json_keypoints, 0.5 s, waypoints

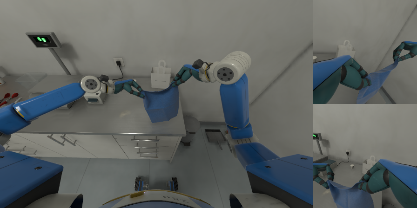R 520 -82 1241, 6 61 -79, 100 -2 6, 0, tips 15 39 125, 20 50 125, 5 47 126. L 520 71 1174, -31 -83 -47, -95 31 7, 0, tips 15 -39 125, 19 -50 125, 5 -47 125. Base. Head 0 48. Camera 133 1 1531, 67 0 -74, 0 -100 0
{"right": {"points": [513.1, -155.2, 1336.0, 510.2, -81.3, 1240.9, 530.2, -81.8, 1242.0], "thumb": [15.0, 38.9, 124.9], "index": [20.0, 49.6, 125.4], "middle": [4.7, 47.2, 125.7]}, "left": {"points": [556.9, 170.3, 1230.6, 510.2, 74.1, 1175.2, 529.1, 67.9, 1173.7], "thumb": [14.6, -38.6, 124.8], "index": [19.2, -50.1, 125.3], "middle": [5.1, -47.3, 125.4]}, "base": [0.0, 0.0, 0.000], "head": [-0.001, 0.837]}

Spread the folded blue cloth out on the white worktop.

{"right": {"points": [484.9, -170.7, 1314.8, 478.0, -84.6, 1231.0, 498.0, -84.8, 1231.5], "thumb": [16.6, 57.8, 117.7], "index": [19.5, 36.9, 120.5], "middle": [4.9, 40.9, 122.3]}, "left": {"points": [512.2, 155.0, 1281.6, 478.2, 80.7, 1193.1, 498.2, 76.0, 1191.7], "thumb": [17.2, -57.0, 118.0], "index": [19.4, -38.3, 120.4], "middle": [4.8, -41.5, 122.1]}}
